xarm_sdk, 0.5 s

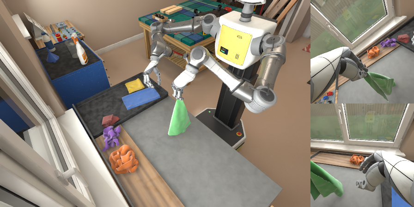R 662 -127 334, 5 57 -82, 100 -8 0, 32, tips 15 26 134, 25 75 135, 6 75 135, -11 76 131. L 668 96 402, -1 0 -100, -100 0 1, 0, tips 17 -42 135, 26 -54 136, 7 -54 136, -11 -51 132. Base. Camera 1138 607 1061, -37 -59 -72, -81 59 -7
right.set_servo_cartesian([662.5, -127.3, 333.8, -180.0, -34.8, 85.3])
right.set_gripper_position(262)
right.move_thumb(14.6, 26.4, 133.9)
right.move_index(24.8, 74.7, 135.4)
right.move_middle(6.5, 74.5, 135.5)
right.move_ring(-11.1, 75.6, 130.9)
left.set_servo_cartesian([667.5, 95.7, 402.2, 179.6, 0.2, -89.8])
left.set_gripper_position(0)
left.move_thumb(17.0, -42.0, 135.2)
left.move_index(26.5, -53.9, 135.7)
left.move_middle(6.9, -53.7, 135.9)
left.move_ring(-11.2, -51.4, 131.5)
base.move(0.0, 0.0, 0.0)

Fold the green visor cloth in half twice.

right.set_servo_cartesian([668.0, -123.9, 320.3, -179.0, -37.6, 88.5])
right.set_gripper_position(164)
right.move_thumb(15.7, 38.7, 131.9)
right.move_index(23.7, 67.1, 134.4)
right.move_middle(6.5, 70.0, 134.5)
right.move_ring(-11.1, 72.6, 130.9)
left.set_servo_cartesian([667.4, 95.6, 402.3, 179.6, 0.1, -89.8])
left.move_thumb(20.0, -66.7, 125.7)
left.move_index(21.5, -39.8, 129.6)
left.move_middle(6.3, -47.8, 132.2)
base.move(-0.1, 0.0, 0.0)
